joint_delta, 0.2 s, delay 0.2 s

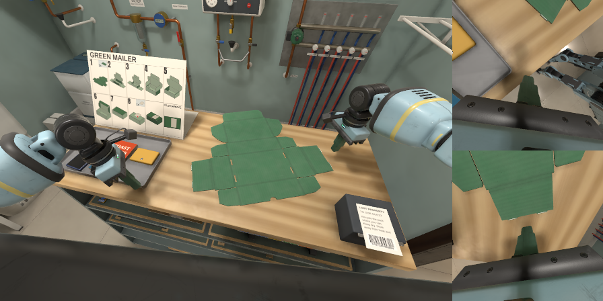R joints 93 33 -89 50 86 -80 -88, 614 -342 916, 0 0 -100, 96 27 0, 0. L joints 43 60 -32 114 83 -91 -17, 384 302 937, -5 -33 -94, -83 -52 22, 0. Torso joints 492. Base. Head 6 49. Camera 125 8 1413, 66 7 -75, 10 -100 0

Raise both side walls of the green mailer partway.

R499500500500500500500501 L652431343458486496509501 B500500500
